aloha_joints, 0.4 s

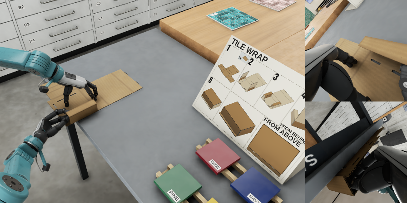R joints 38 27 -96 86 95 61 -151, 478 -64 27, 96 -16 23, 19 98 -8, 0, tips 12 40 124, 21 50 125, 3 55 125. L joints 54 11 -66 77 22 -63 44, 559 -1 16, 3 -2 -100, -95 31 -3, 94, tips 15 8 123, 21 -100 126, 5 -102 126. Torso joints 353. Base. Camera 275 -833 775, 45 59 -68, 79 -61 0
[0.951, 0.185, -1.156, 1.340, 0.389, -1.091, 0.770, 0.98, 0.015, 0.008, 0.123, 0.021, -0.100, 0.126, 0.005, -0.102, 0.126, 0.664, 0.476, -1.677, 1.497, 1.658, 1.059, -2.635, 0.00, 0.012, 0.040, 0.124, 0.021, 0.050, 0.125, 0.003, 0.055, 0.125, 0.353, 0.000, 0.000, 0.000]

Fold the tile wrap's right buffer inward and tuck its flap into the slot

[0.937, 0.187, -1.162, 1.333, 0.364, -1.067, 0.783, 0.82, 0.017, 0.003, 0.124, 0.021, -0.102, 0.126, 0.004, -0.102, 0.126, 0.656, 0.435, -1.669, 1.458, 1.663, 1.058, -2.642, 0.00, 0.023, 0.078, 0.103, 0.019, 0.027, 0.113, 0.004, 0.045, 0.120, 0.352, 0.000, 0.000, 0.000]
